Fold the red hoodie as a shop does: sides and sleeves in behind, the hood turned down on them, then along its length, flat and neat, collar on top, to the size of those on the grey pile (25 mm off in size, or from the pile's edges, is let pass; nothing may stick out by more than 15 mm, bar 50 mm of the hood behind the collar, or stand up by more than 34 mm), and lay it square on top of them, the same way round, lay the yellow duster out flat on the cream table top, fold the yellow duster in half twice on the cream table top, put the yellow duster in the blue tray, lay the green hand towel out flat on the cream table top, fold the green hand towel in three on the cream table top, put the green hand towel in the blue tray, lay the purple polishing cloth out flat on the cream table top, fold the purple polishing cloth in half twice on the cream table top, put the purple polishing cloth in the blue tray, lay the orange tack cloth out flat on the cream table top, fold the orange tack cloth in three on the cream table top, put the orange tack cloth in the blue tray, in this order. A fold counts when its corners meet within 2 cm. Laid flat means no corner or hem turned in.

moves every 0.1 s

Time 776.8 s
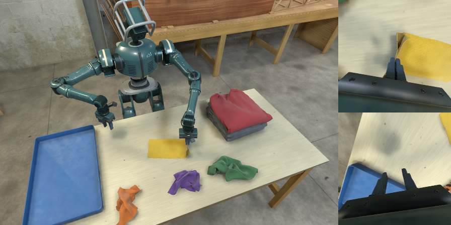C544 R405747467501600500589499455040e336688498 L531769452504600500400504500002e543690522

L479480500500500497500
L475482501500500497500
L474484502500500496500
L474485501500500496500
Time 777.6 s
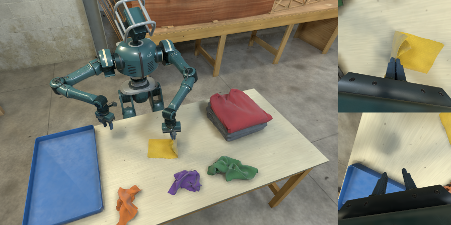C544 R405747467501600500589499455040e336688498 L507756452514599500401514500002e533682517

L469499499500500497500
L468505500500500497500
L467507501500500497500
L467507501500500497500
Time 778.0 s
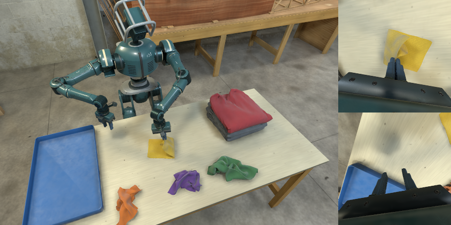C544 R405747467501600500589499455040e336688498 L493757452519598500402519500002e522683513

L471511501500501497500
L474516502500501497500
L475517501500500498500
L476516500500500498500
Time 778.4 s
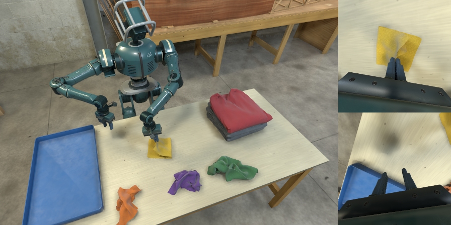C544 R405747467501600500589499455040e336688498 L481763452523597500403523500002e510688511

L481516500
L486518500
L489518500
L489516500
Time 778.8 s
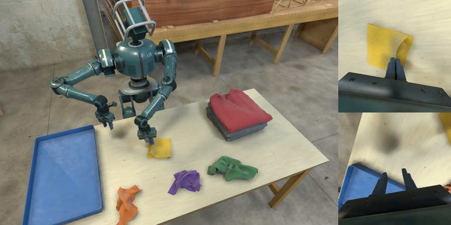C544 R405747467501600500589499455040e336688498 L474770452525597501403525501002e500693511

L493509500
L498503500
hold
hold
